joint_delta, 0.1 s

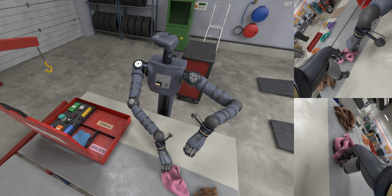R joints 64 -10 -83 51 43 -42 9, 612 200 17, 25 -5 -97, 53 85 9, 0, tips 17 45 120, 20 58 124, 4 59 124, -12 59 121, -28 61 109. L joints 47 70 -40 111 78 -65 4, 519 316 183, 1 0 -100, -87 50 -1, 50, tips 15 -15 125, 21 -79 126, 4 -79 126, -13 -80 122, -28 -82 110. Torso joints 708. Base. Camera 1011 228 982, -69 -28 -67, -38 92 1

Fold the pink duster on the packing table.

R503494499492502492496502t499495502i500500500m500500501r500498500l500498500 L500500500500500500500501t500500500i500500500m500501500r500500500l500500500 B500500500
